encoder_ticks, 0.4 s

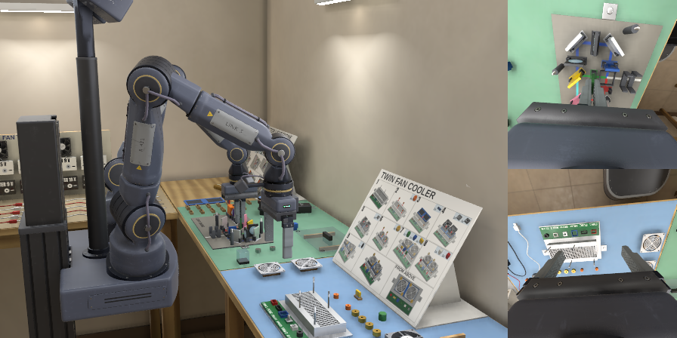R joints -14 6 -35 108 -18 61 -13, 360 -370 161, 0 0 -100, 0 100 0, 110. L joints -12 31 -5 110 -25 44 116, 427 169 56, 0 0 -100, -100 1 0, 4. Torso joints 470. Base. Camera -68 -1518 605, 30 93 -21, 95 -31 0
1894,2114,1655,3282,1846,2738,1903,110,1909,2401,1986,3305,1764,2547,3369,4,470,0,0,2048

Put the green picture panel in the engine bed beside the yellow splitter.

1894,2115,1655,3281,1846,2738,1903,110,1910,2401,1982,3312,1763,2539,3373,0,470,0,0,2048
